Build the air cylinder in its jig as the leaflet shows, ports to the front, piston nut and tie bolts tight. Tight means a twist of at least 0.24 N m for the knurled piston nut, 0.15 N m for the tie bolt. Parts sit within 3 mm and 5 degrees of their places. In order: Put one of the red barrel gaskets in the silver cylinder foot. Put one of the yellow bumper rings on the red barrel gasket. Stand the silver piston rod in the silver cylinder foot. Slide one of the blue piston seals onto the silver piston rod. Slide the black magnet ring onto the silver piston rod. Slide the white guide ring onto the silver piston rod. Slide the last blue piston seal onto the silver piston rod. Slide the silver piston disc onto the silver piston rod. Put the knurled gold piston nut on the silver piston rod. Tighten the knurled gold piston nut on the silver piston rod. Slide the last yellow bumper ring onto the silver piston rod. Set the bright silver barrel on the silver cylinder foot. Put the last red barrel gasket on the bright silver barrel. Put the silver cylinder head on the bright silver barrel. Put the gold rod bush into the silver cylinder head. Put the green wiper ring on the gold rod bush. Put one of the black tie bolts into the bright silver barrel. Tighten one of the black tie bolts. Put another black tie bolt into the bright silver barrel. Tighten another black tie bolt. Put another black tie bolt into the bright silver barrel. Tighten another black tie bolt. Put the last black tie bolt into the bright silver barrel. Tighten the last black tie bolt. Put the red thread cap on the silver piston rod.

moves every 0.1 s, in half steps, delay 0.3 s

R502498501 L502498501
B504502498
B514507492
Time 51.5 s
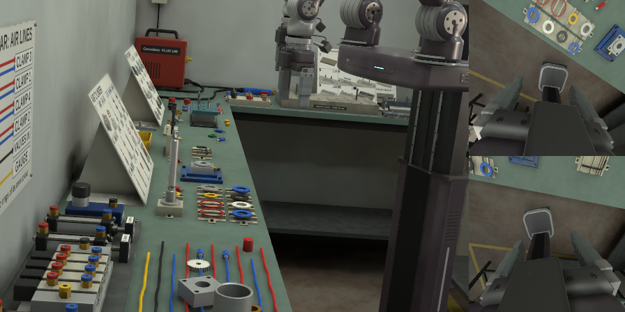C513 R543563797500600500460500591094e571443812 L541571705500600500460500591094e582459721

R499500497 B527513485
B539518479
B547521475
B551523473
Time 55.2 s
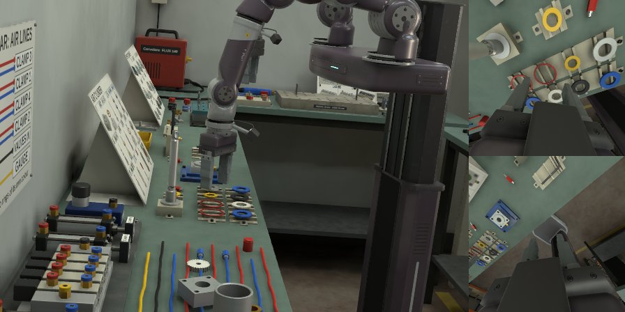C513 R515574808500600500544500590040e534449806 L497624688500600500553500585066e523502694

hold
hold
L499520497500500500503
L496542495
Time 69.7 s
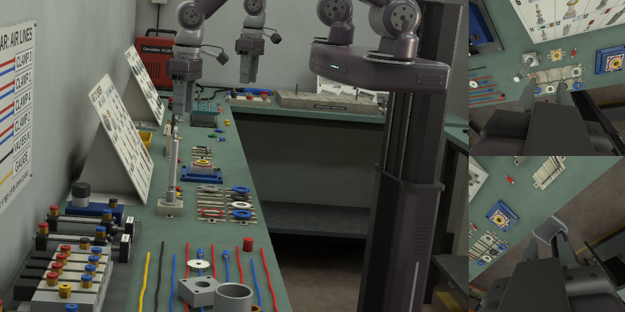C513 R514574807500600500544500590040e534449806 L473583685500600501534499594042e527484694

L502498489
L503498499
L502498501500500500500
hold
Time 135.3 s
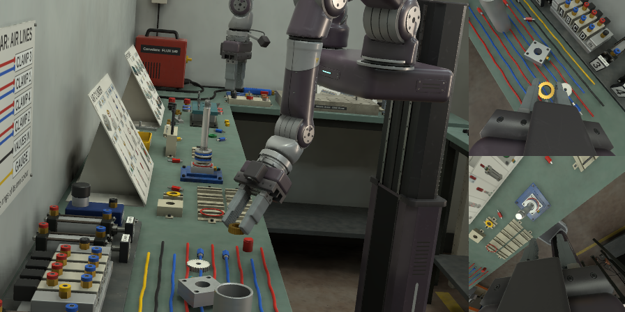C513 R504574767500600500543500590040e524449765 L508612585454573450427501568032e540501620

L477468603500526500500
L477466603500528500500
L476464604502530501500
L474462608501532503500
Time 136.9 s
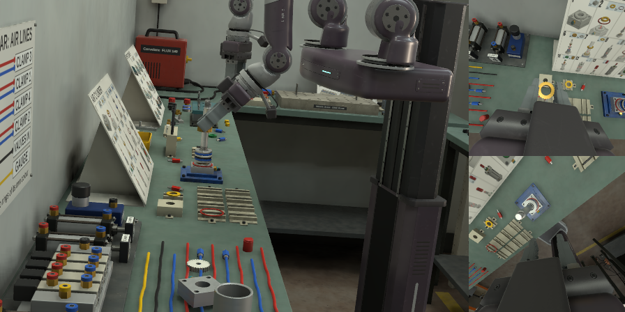C513 R504574767500600500543500590040e524449765 L486583674432573501503501600032e531473671

L480464605502526501500
L480464605500526500500
L480464605500524500500
L485468594503520499500
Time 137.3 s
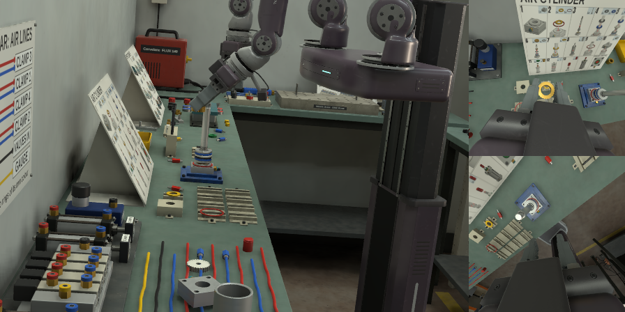C513 R504574767500600500543500590040e524449765 L480575700434573517525501597032e536466685

L490474575503516499500
L495484543500510500500
L500492514
hold
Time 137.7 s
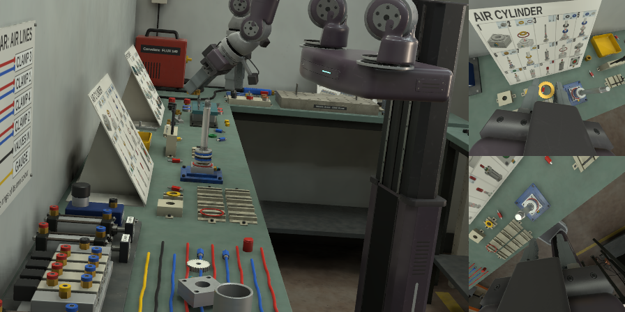C513 R504574767500600500543500590040e524449765 L476569720438574527539500592032e538463692

hold
hold
hold
L504498498
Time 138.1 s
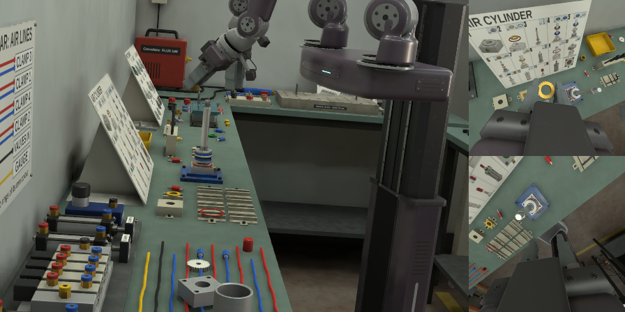C513 R504574767500600500543500590040e524449765 L475568722438574528541500591032e539463693

L505500496
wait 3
B498497500
B493488501
B486475501
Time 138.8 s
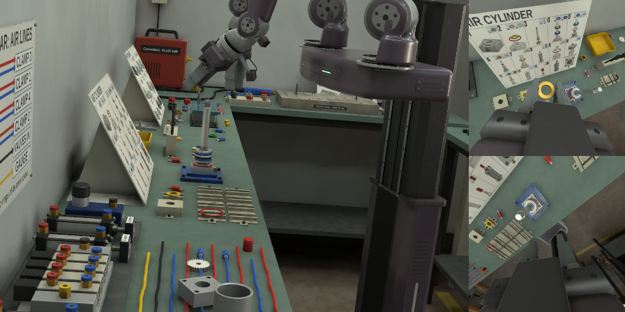C513 R504574767500600500543500590040e524449765 L476568721438574528541500591032e539463693

B480463501
B476455502
B473451502
B473452502
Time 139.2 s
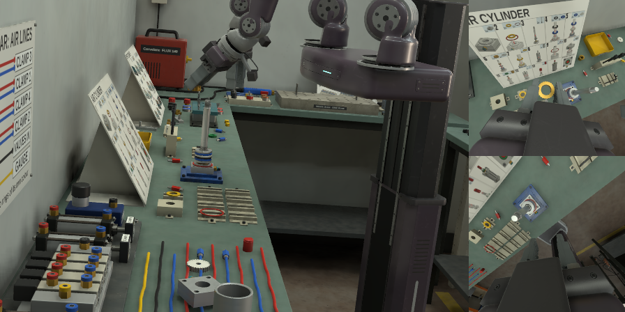C513 R506573773500600501543499590040e527449776 L478568728438573528541500591032e542463704

L500498493 B476456502
B481464502
B487476501
B494489500
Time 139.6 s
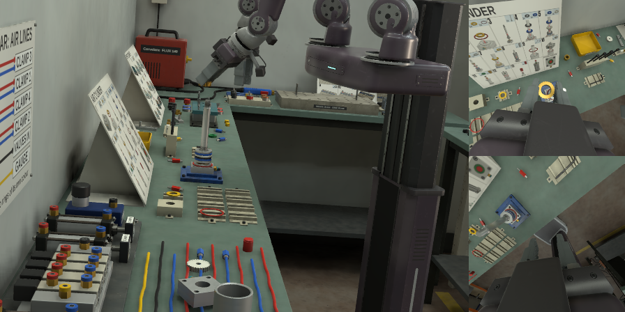C513 R512574800500600499543500590040e532449799 L484568754438574527540501592032e547463727

hold
hold
hold
hold
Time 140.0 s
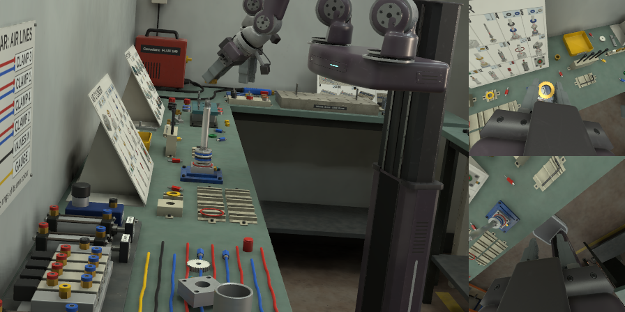C513 R514574809500600499543500590040e534449806 L486568763438574526540501592032e549463734

hold
hold
hold
hold
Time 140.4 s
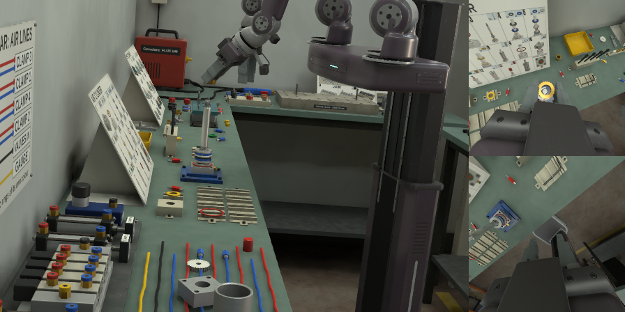C513 R513574808500600500542500591040e533449806 L485568762438574527540500592032e549463734

L500512493
L500528493
L501536496
L501534498502498501500
